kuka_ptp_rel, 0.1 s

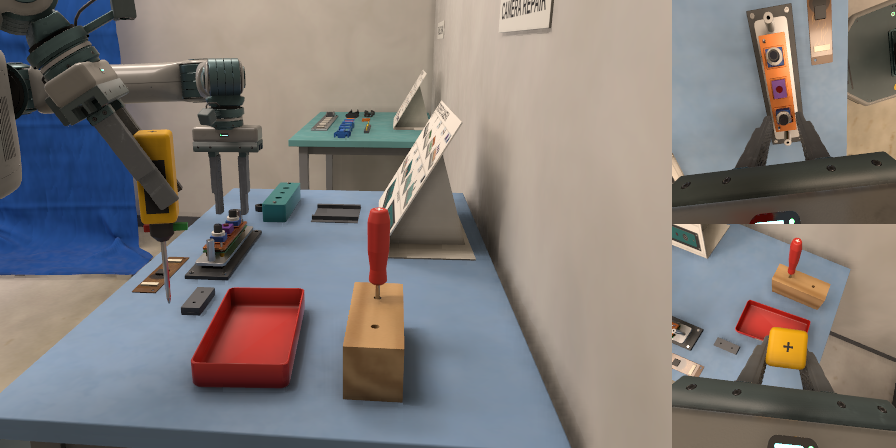R joints 111 84 -87 117 -92 83 -151, 552 -502 232, 52 4 -86, 8 -100 0, 42. L joints 91 11 -86 92 91 -94 -20, 585 -41 82, 0 0 -100, -98 19 0, 40. Torso joints 569. Camera 695 -1205 402, 8 95 -30, 100 -9 0

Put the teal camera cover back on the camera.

R: GRIP(32.0)
L: PTP_REL {A1 0.30, A2 1.08, A3 0.27, A4 0.12, A5 0.32, A6 -0.36, A7 -0.91}
